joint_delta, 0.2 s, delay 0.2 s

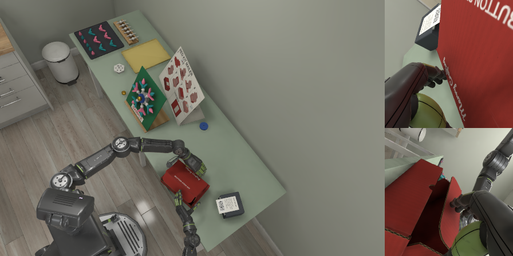R joints 68 62 -87 104 1 25 -10, 529 -125 974, 85 49 -19, -49 87 6, 96, tips 15 -12 123, 21 107 124, 4 106 126, -13 107 122, -28 101 104. L joints 84 11 -88 46 106 -52 -52, 661 10 916, 21 4 -98, -26 97 -2, 96, tips 15 12 123, 21 -106 124, 4 -107 126, -13 -107 122, -28 -103 103. Torso joints 398. Base. Camera 224 -346 2444, 34 34 -88, 82 -57 10

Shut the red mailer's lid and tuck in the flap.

R418485569488524493400500t499500501i501500501m500499500r500499500l500502498 L500499500498501499498500t500500500i500501500m500500500r500500500l500498500 B500500500
